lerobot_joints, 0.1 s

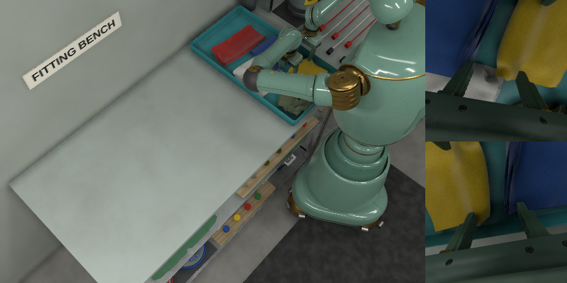R joints 89 32 -105 110 97 -79 15, 445 -86 805, -3 13 -99, 100 -1 -3, 65. L joints 81 21 -96 103 97 -89 19, 445 24 800, -3 -12 -99, -100 2 3, 68. Torso joints 288. Base. Camera -154 1151 2330, 33 -36 -87, -73 -68 1
{"right_j1.pos": 88.8, "right_j2.pos": 31.6, "right_j3.pos": -105.0, "right_j4.pos": 110.4, "right_j5.pos": 97.0, "right_j6.pos": -79.2, "right_j7.pos": 15.2, "right_grip.pos": 59, "left_j1.pos": 80.9, "left_j2.pos": 21.5, "left_j3.pos": -96.2, "left_j4.pos": 103.4, "left_j5.pos": 96.9, "left_j6.pos": -89.0, "left_j7.pos": 19.4, "left_grip.pos": 61, "t1.pos": 288.4, "forward.pos": 0.0, "left.pos": 0.0, "turn_left.pos": 0.0}

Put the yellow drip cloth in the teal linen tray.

{"right_j1.pos": 89.7, "right_j2.pos": 31.5, "right_j3.pos": -104.5, "right_j4.pos": 109.4, "right_j5.pos": 97.9, "right_j6.pos": -79.7, "right_j7.pos": 14.4, "right_grip.pos": 63, "left_j1.pos": 81.7, "left_j2.pos": 21.4, "left_j3.pos": -95.8, "left_j4.pos": 103.1, "left_j5.pos": 96.6, "left_j6.pos": -89.2, "left_j7.pos": 19.3, "left_grip.pos": 61, "t1.pos": 288.4, "forward.pos": 0.0, "left.pos": 0.0, "turn_left.pos": 0.0}
